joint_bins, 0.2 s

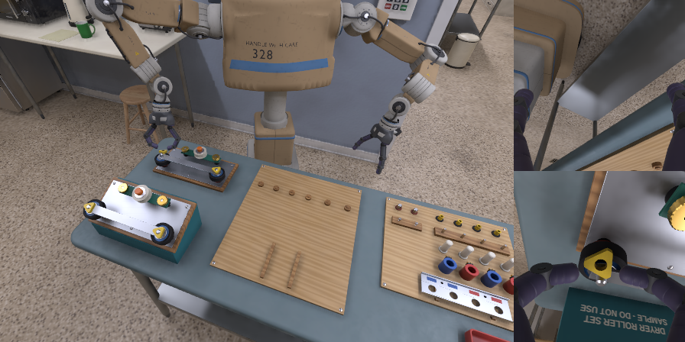R joints -45 123 -22 137 1 -41 36, 262 -449 956, 40 -11 -91, 14 99 -6, 35, tips 0 -26 130, 0 25 131. L joints 29 65 -42 115 -76 -16 -35, 292 340 916, 9 -24 -97, 94 34 0, 126, tips 0 75 146, 0 -74 147. Torso joints 620. Base. Camera 1078 -120 1653, -70 3 -71, 4 100 0

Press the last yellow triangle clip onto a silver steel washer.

132 117 122 126 137 128 111 70 128 128 128 128 128 128 128 128 128 128 128 128 128 255 128 128 128 128 128 128 128 128 128 128
